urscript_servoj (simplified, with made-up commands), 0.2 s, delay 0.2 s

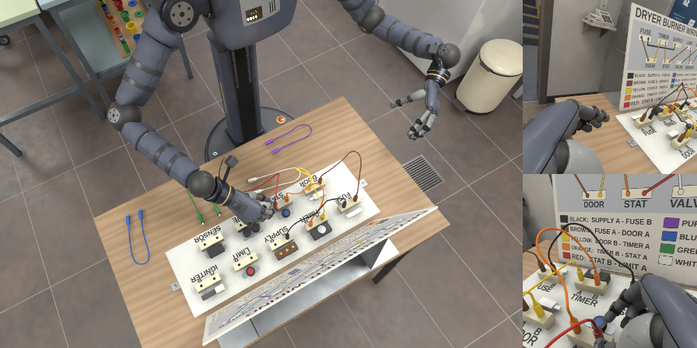R joints 16 50 -28 94 86 -39 12, 542 -227 64, -2 68 -73, 100 9 5, 10, tips 14 29 124, 15 65 126, 6 44 74, -10 40 66, -21 39 59. L joints 17 31 3 88 88 -74 0, 539 236 140, -15 -79 -59, -96 25 -9, 96, tips 15 12 123, 21 -106 124, 4 -106 125, -13 -107 122, -28 -104 102. Torso joints 764. Camera 941 -442 1131, -42 20 -89, 51 86 -4
right: servoj([0.2845, 0.8776, -0.4826, 1.6391, 1.5079, -0.6748, 0.2045])
right: rq_move(228)
right: set_thumb([0.014, 0.029, 0.124])
right: set_index([0.015, 0.065, 0.126])
right: set_middle([0.006, 0.044, 0.074])
right: set_ring([-0.010, 0.040, 0.066])
right: set_little([-0.021, 0.039, 0.059])
left: servoj([0.2936, 0.5479, 0.0455, 1.5422, 1.5323, -1.2931, -0.0076])
left: rq_move(0)
left: set_thumb([0.015, 0.012, 0.123])
left: set_index([0.021, -0.106, 0.124])
left: set_middle([0.004, -0.106, 0.125])
left: set_ring([-0.013, -0.107, 0.122])
left: set_little([-0.028, -0.104, 0.102])
set_torso([0.764])

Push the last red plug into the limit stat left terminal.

right: servoj([0.2991, 0.9901, -0.5102, 1.7507, 1.3655, -0.6889, 0.3860])
right: rq_move(226)
right: set_index([0.015, 0.064, 0.125])
right: set_ring([-0.010, 0.040, 0.065])
left: servoj([0.2923, 0.5480, 0.0460, 1.5429, 1.5324, -1.2927, -0.0083])
